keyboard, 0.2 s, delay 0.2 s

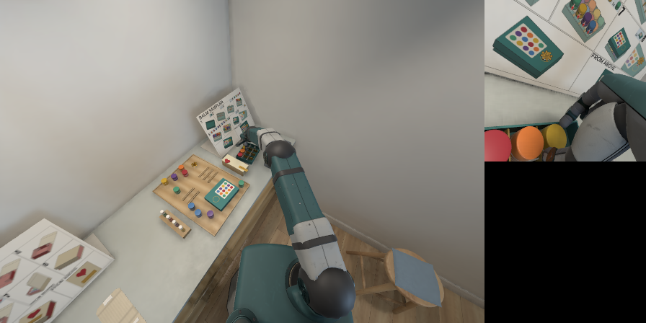R 18 770 754, 8 100 3, -32 0 95, 19, tips 15 24 124, 15 71 125, 7 44 64. Base. Head 9 51. Camera 815, 0 78 63, 100 0 0

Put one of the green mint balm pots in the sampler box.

> a17 r29 s15 q2 z5 middle 0 0 2
